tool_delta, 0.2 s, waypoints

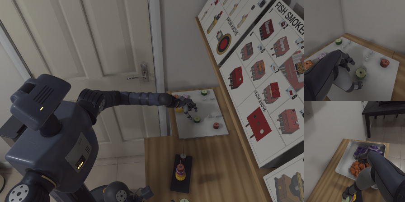R 12 791 231, 69 64 33, 18 28 -94, 96, tips 15 -12 123, 21 106 124, 4 106 125, -13 107 122, -28 104 102. L 157 1049 896, 47 82 -31, -54 -1 -84, 35, tips 15 -13 124, 15 -81 125, 6 -43 74, -10 -40 66, -22 -39 60. Base. Camera 1967, -6 72 70, 100 8 0

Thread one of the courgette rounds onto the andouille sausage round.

R500500499 L496496503501500499499t500500500i500500500m500500499r500500500l500500500 B500500500
